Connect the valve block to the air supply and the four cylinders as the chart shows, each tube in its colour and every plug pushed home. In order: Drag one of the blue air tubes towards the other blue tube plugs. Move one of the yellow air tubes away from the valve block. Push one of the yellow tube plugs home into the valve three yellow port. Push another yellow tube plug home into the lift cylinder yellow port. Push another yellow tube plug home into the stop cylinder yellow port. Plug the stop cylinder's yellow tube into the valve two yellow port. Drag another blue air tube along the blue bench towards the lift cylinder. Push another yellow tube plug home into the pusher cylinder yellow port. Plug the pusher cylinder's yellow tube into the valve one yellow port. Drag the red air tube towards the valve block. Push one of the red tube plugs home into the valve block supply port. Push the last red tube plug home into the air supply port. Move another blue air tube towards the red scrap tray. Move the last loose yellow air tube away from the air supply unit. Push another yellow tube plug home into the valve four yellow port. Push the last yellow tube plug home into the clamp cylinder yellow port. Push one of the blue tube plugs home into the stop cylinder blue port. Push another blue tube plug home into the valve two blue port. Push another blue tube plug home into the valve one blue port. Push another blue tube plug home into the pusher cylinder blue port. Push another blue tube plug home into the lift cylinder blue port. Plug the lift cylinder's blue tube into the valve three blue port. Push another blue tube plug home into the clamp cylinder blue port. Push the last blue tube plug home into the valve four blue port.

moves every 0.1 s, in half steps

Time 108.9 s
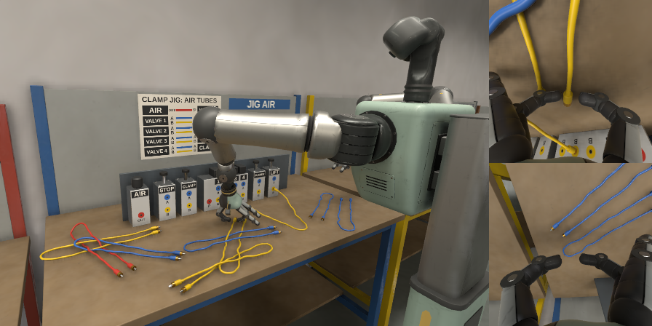C514 R633584582495600507417500445024t500478629i523600632m500520630r477599632e703498551 L495630520514596525402510516023t500521628i523398629m500480631r477398629e480521438

L501506496500500506500t500500501m500501500
L501508496501500510500t500496501m500505500
L503508495501500508500
Lt500496500
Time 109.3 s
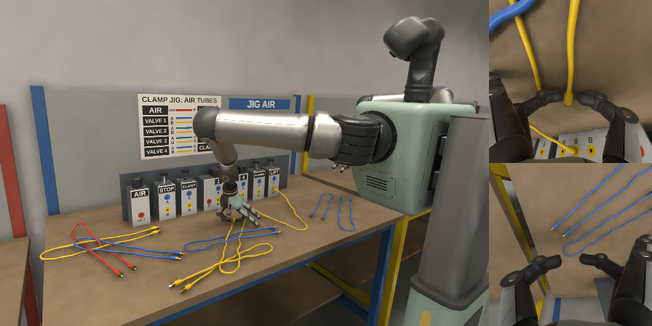C514 R633584582495600507417500445024t500478629i523600632m500520630r477599632e703497551 L494630520510596525402506517018t500519629i523398629m500483630r477398629e480521438

Lt500497500m500505500
Lm500505500
Lt500498501m500505500
Lt500500501m500500501
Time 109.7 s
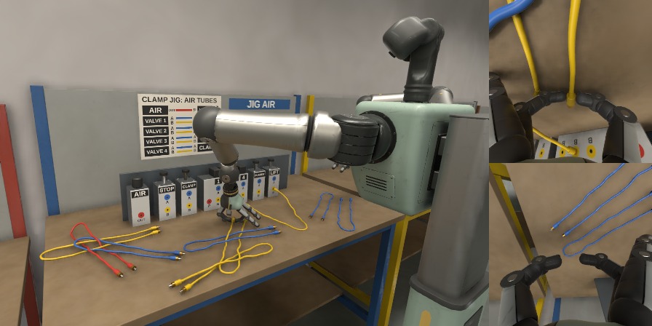C514 R633584582495600507417500445024t500478629i523600632m500520630r477599632e703498551 L494631520509596525401505516011t500516628i523398629m500487631r477398629e480521438

L503504497t500495498i500501501m500510494r500502502
Lt500488493i500504503m500521485r500505504
Lt500483488i500507506m500528477r500506505
Lt500484489m500525480r500506505
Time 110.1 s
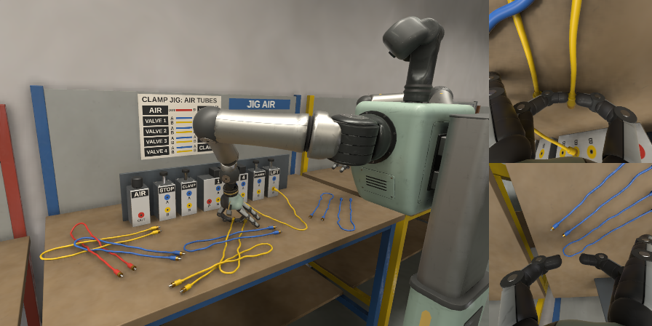C514 R633584582495600507417500445024t500478629i523600632m500520630r477599632e703498551 L495631520509596525401505516007t500515627i523399630m500490629r477401632e480521438

Lt500482490m500526481r500506505
Li500507506r500507505
Li500498498r500496497
Li500496496r500490492
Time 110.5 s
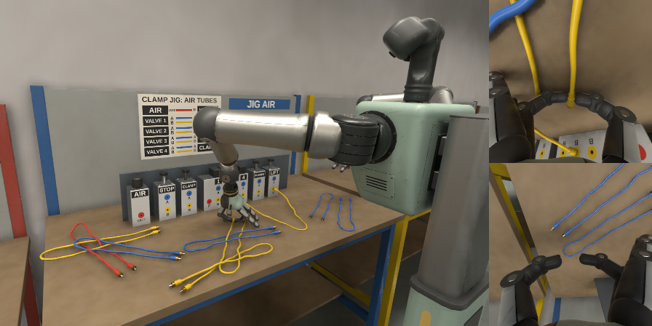C514 R633584582495600507417500445024t500478629i523600632m500520630r477599632e703498551 L495631520510596525402506516006t500514627i523400632m500490629r477407637e480521438

Li500494494
Li500496496m500527480
Li500500501
Li500503503
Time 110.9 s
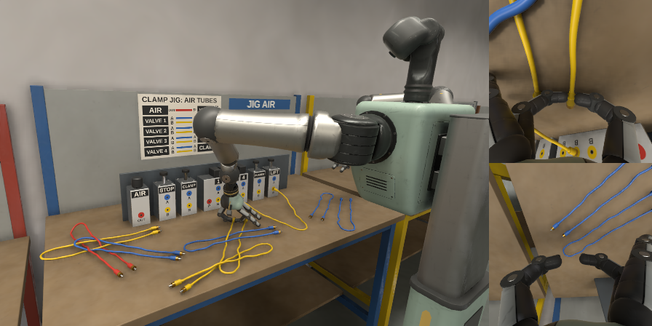C514 R633584582495600507417500445024t500478629i523600632m500520630r477599632e703498551 L495631520509596525402505516006t500514627i523395627m500490629r477397629e480521438

Li500503503
hold
hold
hold
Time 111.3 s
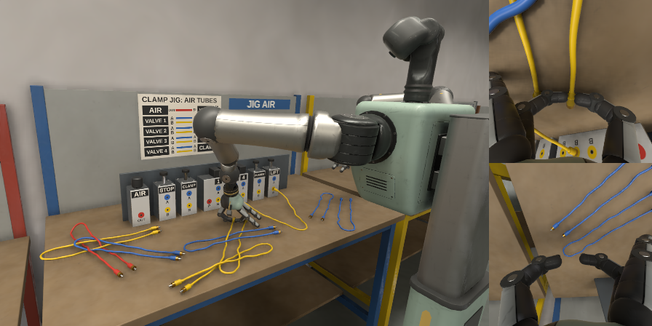C514 R633584582495600507417500445024t500478629i523600632m500520630r477599632e703498551 L495631520509596525401505516006t500514627i523398630m500490629r477397628e480521438

hold
hold
L501482497
L499458496500498500500
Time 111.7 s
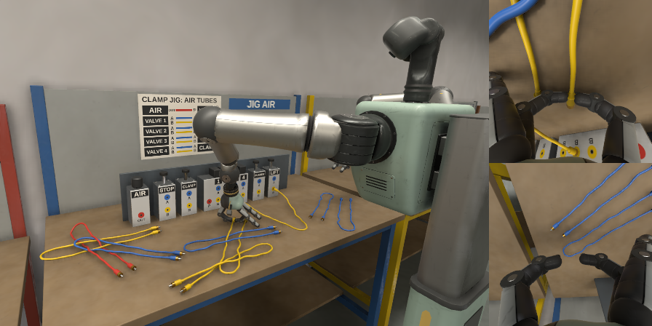C514 R633584582495600507417500445024t500478629i523600632m500520630r477599632e703498551 L495631520509596525402505516006t500514627i523398630m500490629r477397628e480520438

L491432497500494500500
L479418492499490498500
L453428483498482494500
L425448475498474494500e495478464
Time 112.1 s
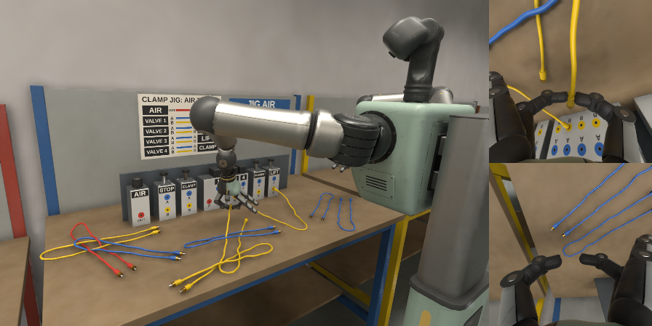C514 R633584582495600507417500445024t500478629i523600632m500520630r477599632e703498551 L489615518509596525401507508006t500514627i523399631m500490629r477396628e479514431

L409470472499470492500e495488466
L404486469499468492500
L402496470499468490500
L402500470501468489500
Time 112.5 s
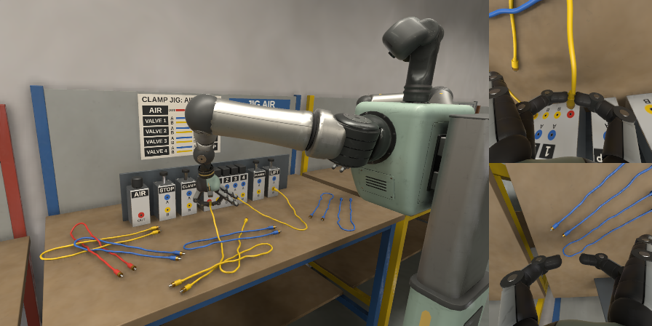C514 R633584582495600507417500445024t500478629i523600632m500520630r477599632e703498551 L469611512509596527402514485006t500514627i523399631m500490629r477396628e478513424

L404508469502470487500
L405514471502470485500
L406520473503470484500
L412524480506472486500
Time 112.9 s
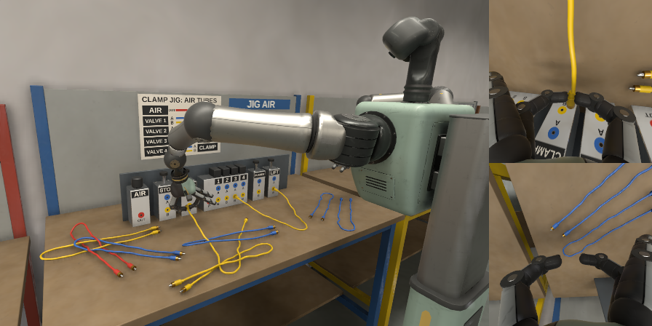C514 R633584582495600507417500445024t500478629i523600632m500520630r477599632e704498551 L448614506514594531410525463006t500514627i523399631m500490629r477396628e477518424

L426530492505476490500
L445532507504482492500
L467528515503490497500
L484520516502496499500
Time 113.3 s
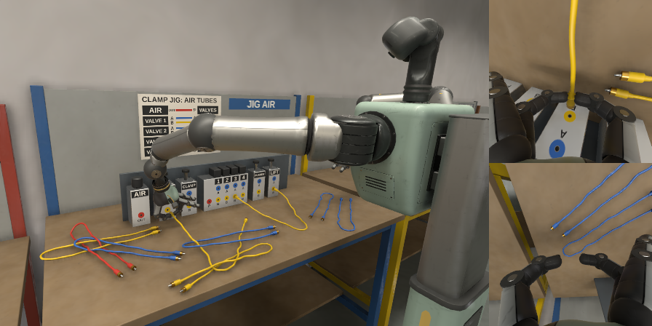C514 R633584582495600507417500445024t500478629i523600632m500520630r477599632e703498551 L435621507516592536418532452006t500514627i523399631m500490629r477396628e478525432

L495510510
hold
hold
hold
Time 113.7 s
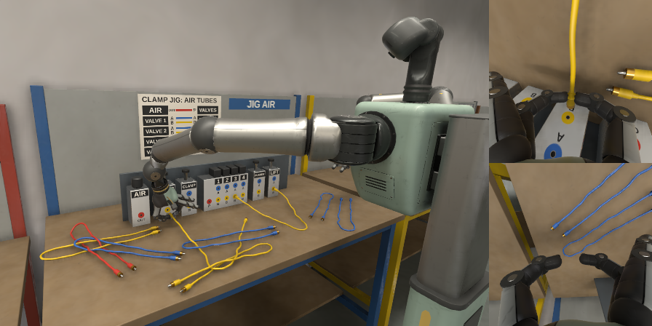C514 R633584582495600507417500445024t500478629i523600632m500520630r477599632e704498551 L434622509515592536418533452006t500514627i523399631m500490629r477396628e479527435

hold
hold
hold
hold
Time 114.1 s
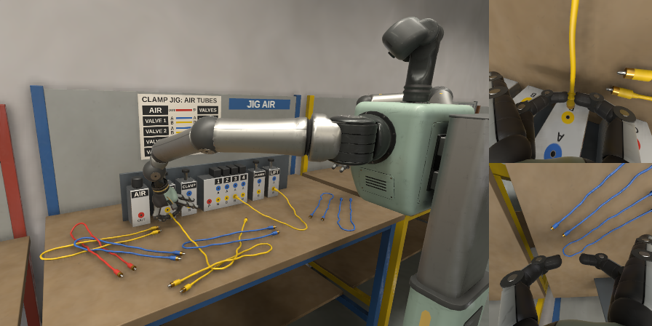C514 R633584582495600507417500445024t500478629i523600632m500520630r477599632e704498551 L434622509515592536418532452006t500514627i523399631m500490629r477396628e479527435

hold
L501494504
L499490511500502500500
L494492514
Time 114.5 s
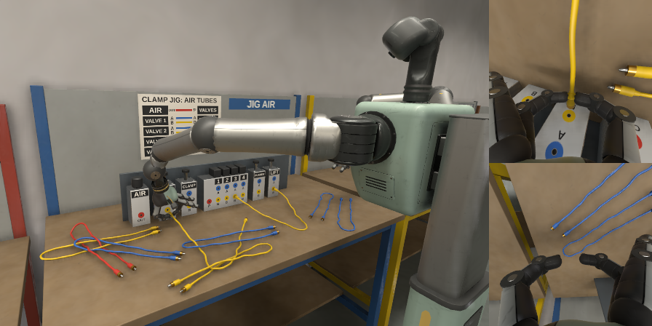C514 R633584582495600507417500445024t500478629i523600632m500520630r477599632e704498551 L434621510516592536418533453006t500514627i523399631m500490629r477396628e479527437

L493496517
L492498515
L492498513
L494498508
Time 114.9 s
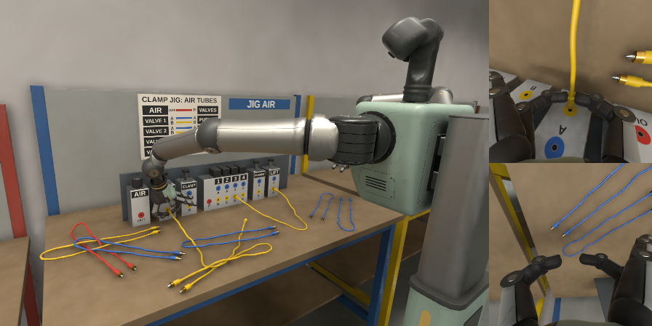C514 R633584582495600507417500445024t500478629i523600632m500520630r477599632e704498551 L431621513516592536418533453006t500514627i523399631m500490629r477396628e482529444

L498498507
hold
hold
L502498499
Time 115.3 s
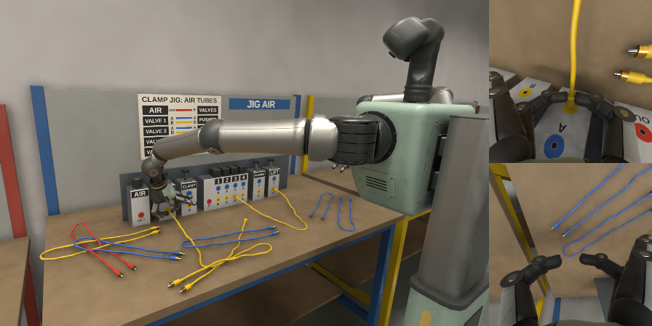C514 R633584582495600507417500445024t500478629i523600632m500520630r477599632e704498551 L431621514516592536418532453006t500514627i523399631m500490629r477396628e483530447

hold
hold
L501498504
L501498508
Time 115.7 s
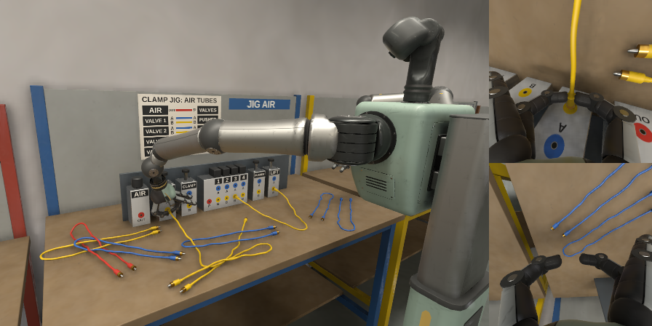C514 R633584582495600507417500445024t500478629i523600632m500520630r477599632e703498551 L431621514516592536418532453006t500514627i523399631m500490629r477396628e483530447

L499498511e511506522
L498498513
L496498514
L494498514
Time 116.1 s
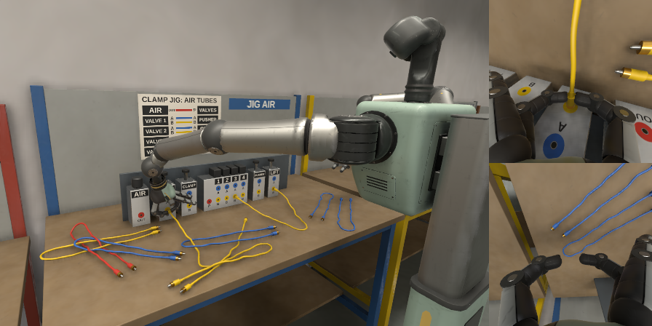C514 R633583581495600508417500445024t500478629i523600632m500520630r477599632e703497551 L430621516516592536418533453006t500514627i523399631m500490629r477396628e484531450

L495498512
Lr500498497
hold
Lr500497497
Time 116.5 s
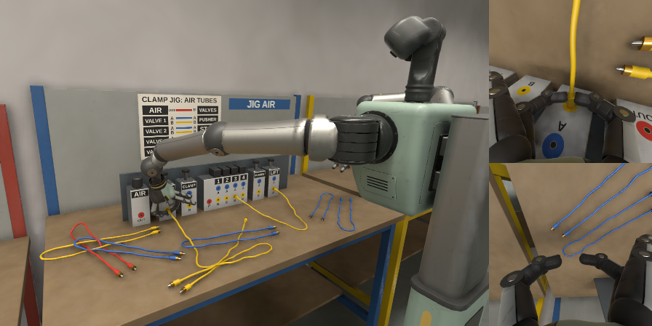C514 R633583581495600508417500445024t500478629i523600632m500520630r477599632e703497551 L430621516516592536418533454006t500514627i523399631m500490629r477396628e485532451

Lr500496495
hold
L499496511
Lt500486492m500524484r500499499
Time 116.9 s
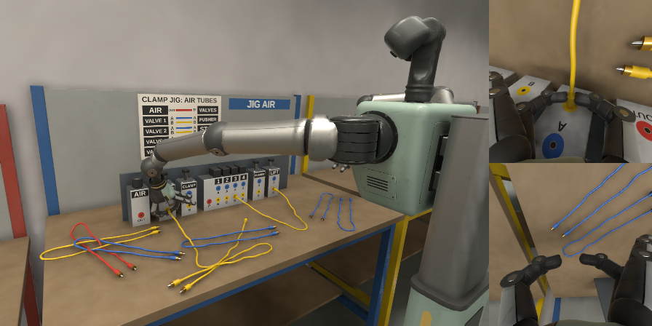C514 R633583581495600508417500445024t500478629i523600632m500520630r477599632e703497551 L430621516516592536418532454006t500514627i523399631m500490629r477395627e485532451

L501496508t500494497m500512495
L502496506t500501500i500499500m500501500r500499500
L504496505m500501500
L503496503m500500499
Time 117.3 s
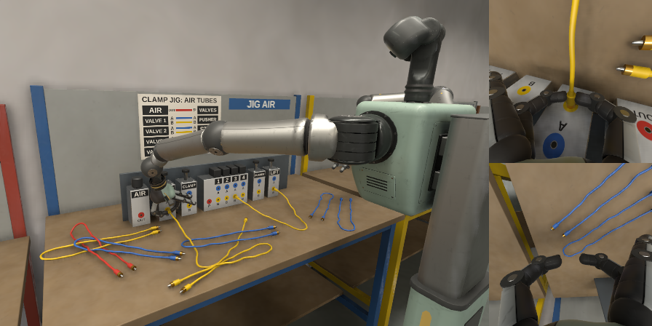C514 R633584582495600507417500445024t500478629i523600632m500520630r477599632e703497551 L430621516516592537417532454009t500515627i523400631m500488631r477396628e484531450

Lt500501499i500500501m500500499r500500501
L504496501t500502500i500499500m500499499r500499500
Lt500506500m500494499r500501501
L506496500t500508501i500499499m500492500
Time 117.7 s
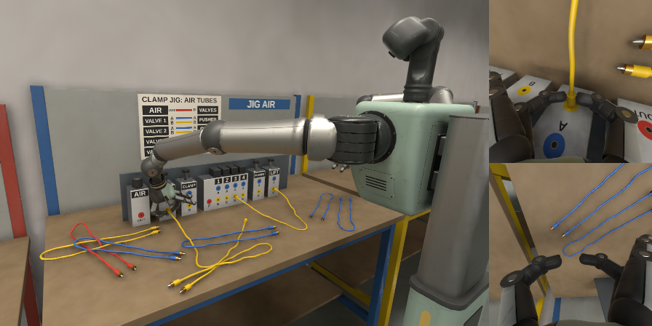C514 R633584582495600507417500445024t500478629i523600632m500520630r477599632e703498551 L430621516516592536417533454013t500517627i523399631m500486630r477396628e484531449

L506484492r500501501
L507470483498500501500t500503502m500496501r500501501
L529458478499506503500t500500501r500501501
L560450479497514505500
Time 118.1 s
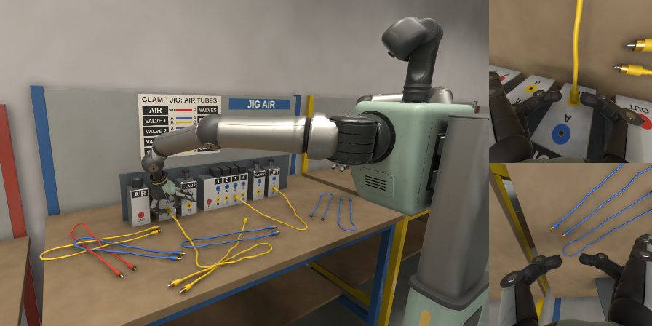C514 R633584582495600507417500445024t500478629i523600632m500520630r477599632e704498551 L432616514516592536416531456025t500523628i523398630m500480630r477397629e481524442

L589458489497520509500
L610472503497526509500
L617484513497528509500
L621486518497528509500e500476487
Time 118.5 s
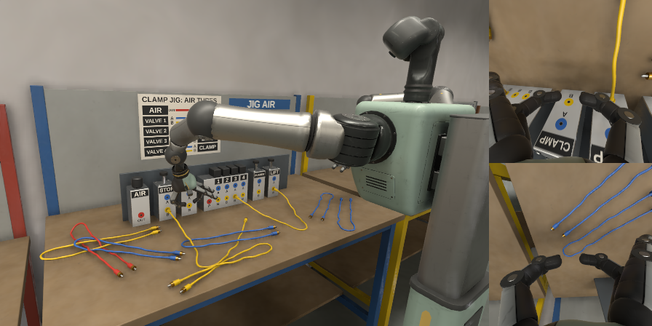C514 R633583581495600507417500445024t500478629i523600632m500520630r477599632e704498551 L454610514514594531407524471024t500522629i523398630m500479630r477397629e478516428

L619488519497526509500
L621488516497526511500
L622488514499528511500
L618486515501528510500
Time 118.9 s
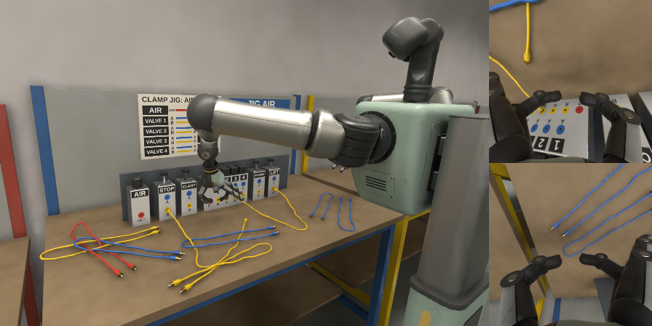C514 R633584582495600507417500445024t500478629i523600632m500520630r477599632e703498551 L476608517512596527402516487024t500522629i523398630m500479630r477397629e478512428

L614490514501526510500e508484533
L609494514501524508500e511482543
L592504513501522508500
L569518507500518506500
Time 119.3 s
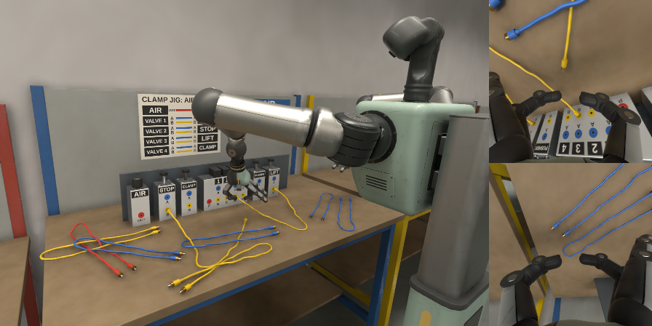C514 R633584582495600507417500445024t500478629i523600632m500520630r477599632e703497551 L502607521509596525401507508024t500522629i523398630m500479630r477397629e480509435

L543528503501514504500
L515530500
L501520497500502500500
L499506496
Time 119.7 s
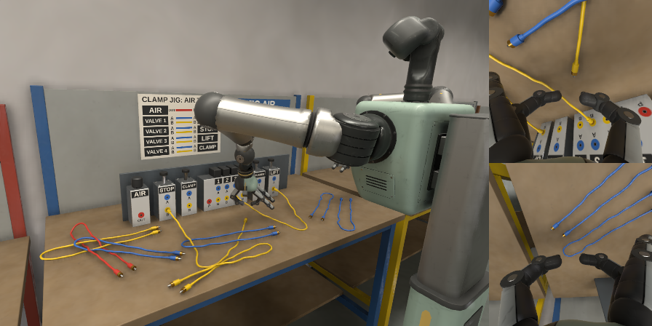C514 R633584582495600507417500445024t500478629i523600632m500520630r477599632e703497551 L508612522509597525401505514024t500522629i523398630m500479630r477397629e481512439

hold
hold
hold
hold
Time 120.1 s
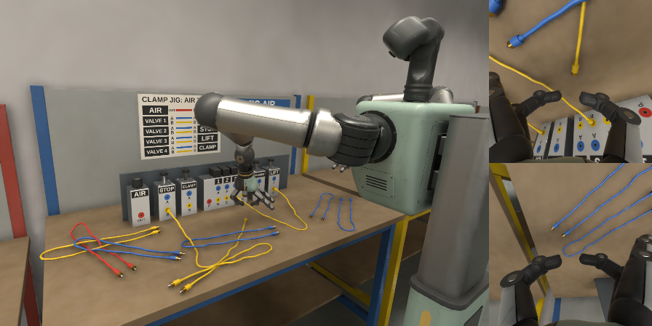C514 R633584582495600507417500445024t500478629i523600632m500520630r477599632e703497551 L508613522509597525401506514024t500522629i523398630m500479630r477397629e481512439

L499512496502502499500
L498526492501502497500
L496538489498502494500
L497544490500502494500
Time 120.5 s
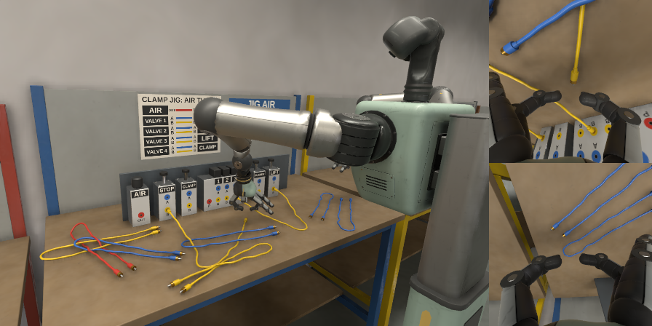C514 R633584582495600507417500445024t500478629i523600632m500520630r477599632e703497551 L508619521512596524402508516024t500522629i523398630m500479630r477397629e480515438

L497546490501502496500
L498542492
L501534496499502498500
L501528497e505510515
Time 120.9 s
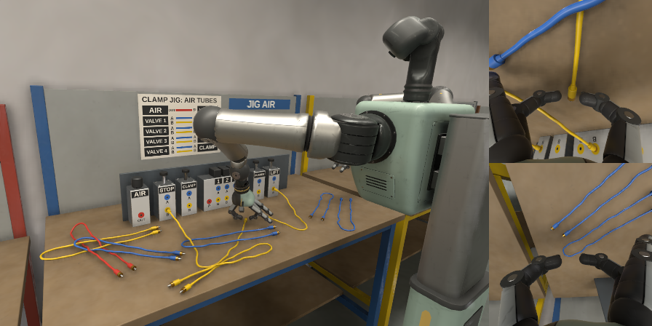C514 R633584582495600507417500445024t500478629i523600632m500520630r477599632e703497551 L507628520514596524402511517024t500522629i523398630m500479630r477397629e480520439

L499522498
L499514498
hold
Lt500500501
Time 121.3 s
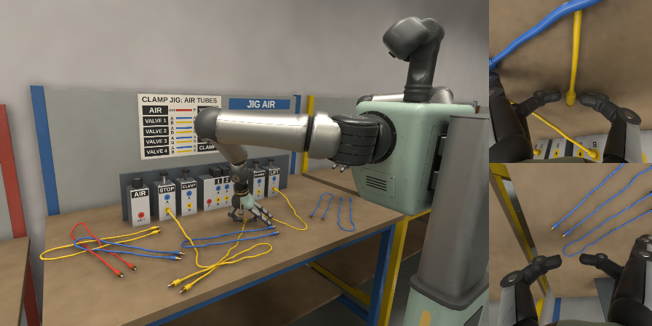C514 R633584582495600507417500445024t500478629i523600632m500520630r477599632e703498551 L507630520514596524402510517024t500521628i523398630m500479630r477397629e480521440

hold
Lt500500502
Lt500501502
hold
L503504497500500500500t500500501m500502500
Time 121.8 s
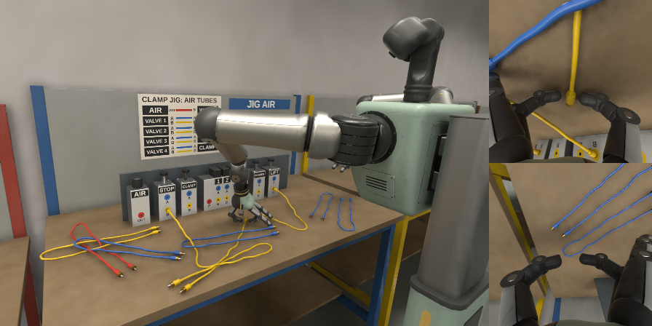C514 R633584582495600507417500445024t500478629i523600632m500520630r477599632e703498551 L507630520514596524402510517024t500521628i523398630m500479630r477397629e480521440

L503506497501500504500t500496501m500505500
L503506495502500508500
L503504495502500506500m500505500
Lt500497501m500505500
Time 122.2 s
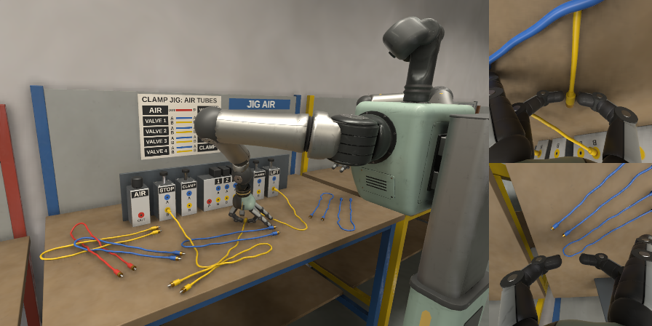C514 R633584582495600507417500445024t500478629i523600632m500520630r477599632e703498551 L507630520510596526402505517015t500518628i523398630m500485630r477397629e480521440

Lm500505500
Lt500497501m500505500
Lt500497501m500505500
Lt500501500m500501499
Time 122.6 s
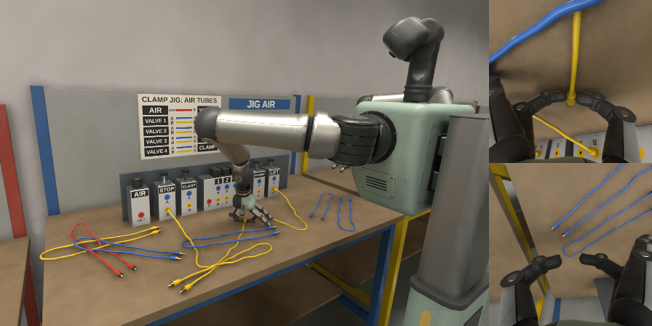C514 R633584582495600507417500445024t500478629i523600632m500520630r477599632e703498551 L507630520510596526402505517010t500516629i523398630m500488631r477397629e480521440

Lt500494496i500503502m500512492r500503503
Lt500487491i500505505m500522483r500506505
L501504497t500482488i500506505m500528477r500506505
Li500506505m500526480r500506505
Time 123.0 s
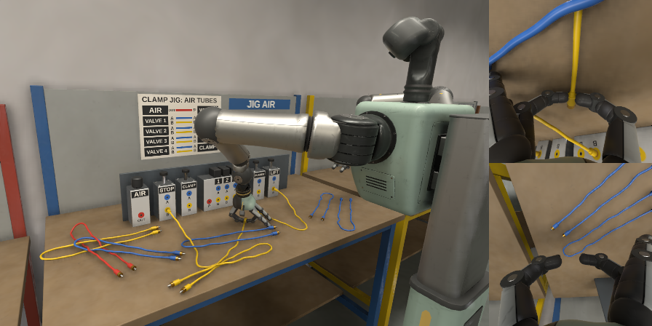C514 R633584582495600507417500445024t500478629i523600632m500520630r477599632e703498551 L507631520510596525402506517007t500515627i523400631m500491629r477403634e480521440

Lt500482490m500527480r500506505
Li500506505r500506505
Li500496496r500493494
Li500492493m500527479r500492493
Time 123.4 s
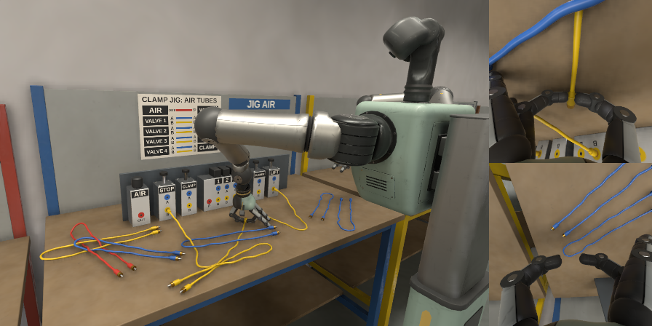C514 R633584582495600507417500445024t500478629i523600632m500520630r477599632e703498551 L507631520510596525402506517006t500514627i523400632m500490630r477407637e480521440

Lt500483489i500489489
Li500494494r500495495
Li500500501
Li500504504
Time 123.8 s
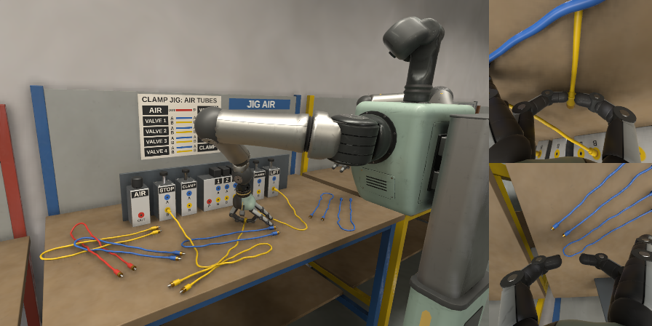C514 R633584582495600507417500445024t500478629i523600632m500520630r477599632e703498551 L507631520510596525402506517006t500514627i523393624m500490630r477398629e480521440

Li500504504
hold
hold
hold
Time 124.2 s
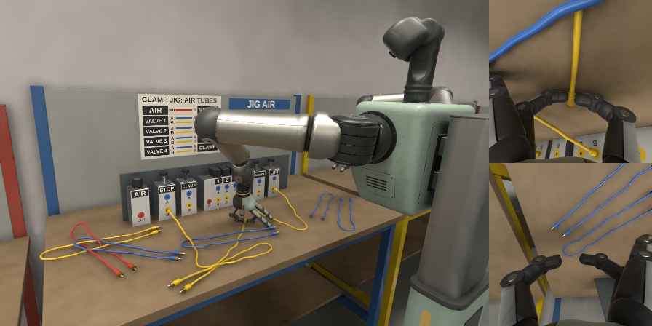C514 R633584582495600507417500445024t500478629i523600632m500520630r477599632e703498551 L507631520510596525402506517006t500514627i523398630m500490630r477397628e480521440

L501482497
L501456497500498500500
L499428503499492498500
L495414510499486496500
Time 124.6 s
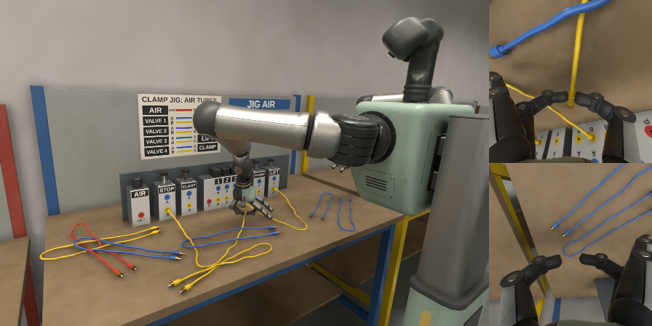C514 R633584582495600507417500445024t500478629i523600632m500520630r477599632e703498551 L507620520510596525401507513006t500514627i523398630m500490630r477397628e480517438

L484426530498472494500
L476448550497456490500e513480534
L469474562497448484500e513498540
L466494565500448479500e513514540
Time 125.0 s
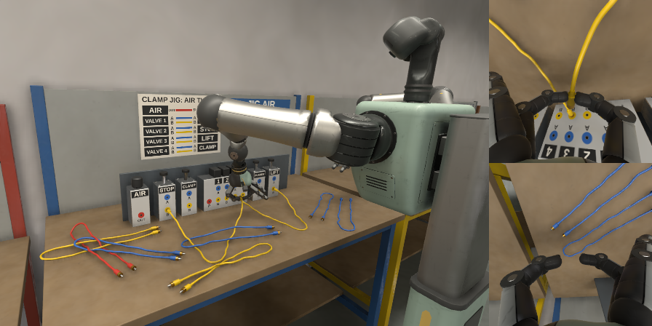C514 R633584582495600507417500445024t500478629i523600632m500520630r477599632e703497551 L502610530509596527402514485006t500514627i523398630m500490630r477397628e482513442

L466514559504450478500
L469524556507454477500
L471536547507466483500
L475542539505480490500
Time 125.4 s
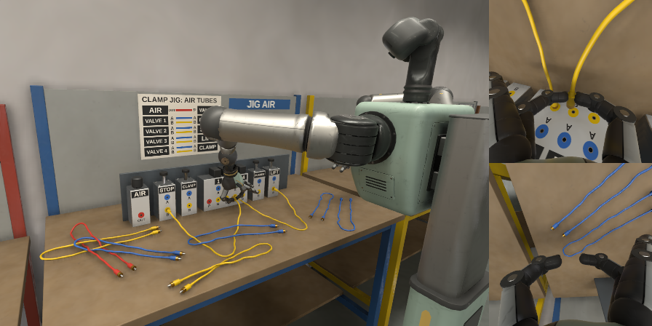C514 R633584582495600507417500445024t500478629i523600632m500520630r477599632e704498551 L495617544515593534417530454006t500514627i523398630m500490630r477397628e483521448

L482538529505490494500
L489526518502496499500
L494512506
hold
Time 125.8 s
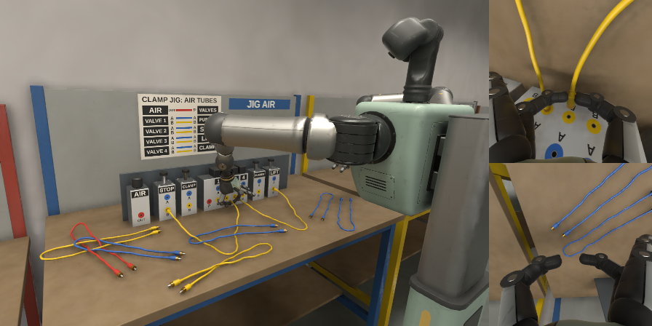C514 R633584582495600507417500445024t500478629i523600632m500520630r477599632e704498551 L492622548515592535418532452006t500514627i523398630m500490630r477397628e485525452

hold
hold
hold
hold
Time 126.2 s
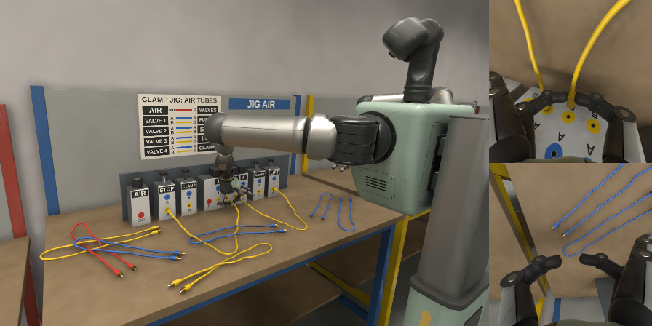C514 R633584582495600507417500445024t500478629i523600632m500520630r477599632e704498551 L492622548515592535418532452006t500514627i523398630m500490630r477397628e485526452

hold
hold
hold
L499494503497504497500
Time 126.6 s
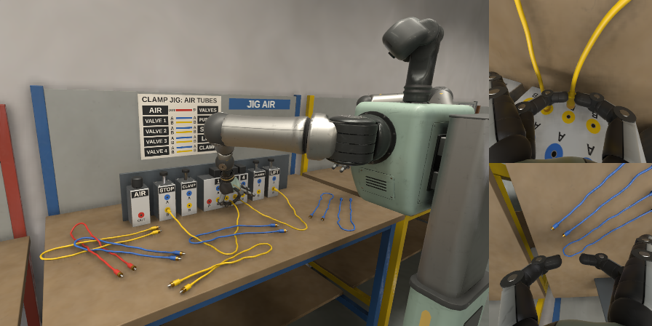C514 R633584582495600507417500445024t500478629i523600632m500520630r477599632e704498551 L492622548515592535418532452006t500514627i523398630m500490630r477397628e485526452

L495490510496508493500
L492492513
L492496513
L491496511
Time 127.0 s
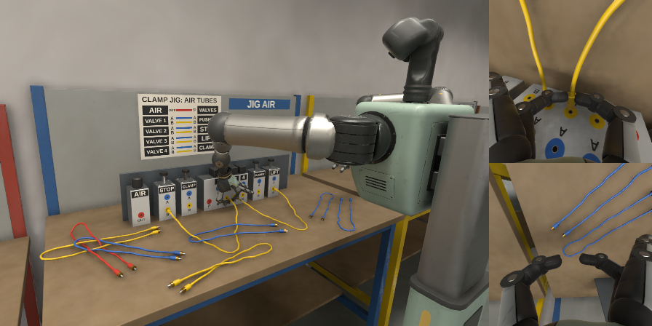C514 R633584582495600507417500445024t500478629i523600632m500520630r477599632e704498551 L490621551519592533418533454006t500514627i523398630m500490630r477397628e487525456

L493496511
L494498508
L495500506
L499498503500500500500
